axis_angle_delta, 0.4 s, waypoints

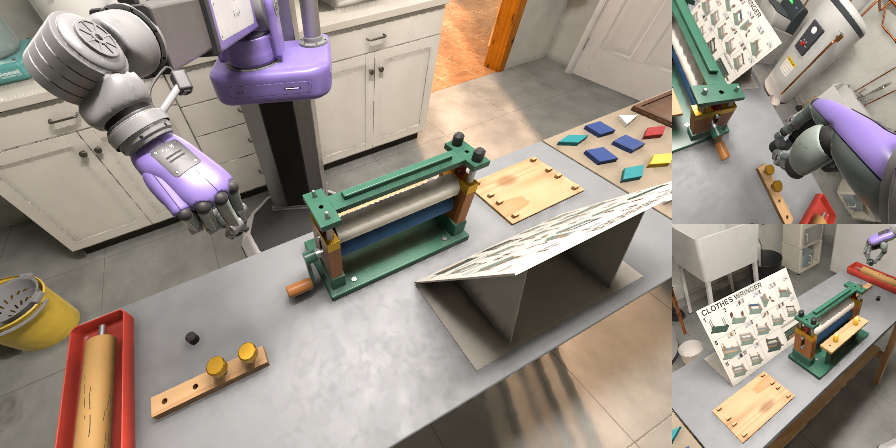R 716 77 278, 1 0 -100, 59 80 0, 9, tips 15 35 121, 24 63 123, 6 56 122, -8 28 65, -17 31 56. Base. Camera 991 240 586, -65 -4 -76, 2 100 -7

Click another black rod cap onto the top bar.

position: -3.6 10.3 1.2; rotation: 0.03 0.03 1.00 11.3; gripper: 0.0; thumb: 0.2 1.6 -0.6; index: -0.2 -1.2 -0.3; middle: 0.0 -0.6 -0.3; ring: 0.0 0.0 -0.1; little: 0.0 0.0 0.1
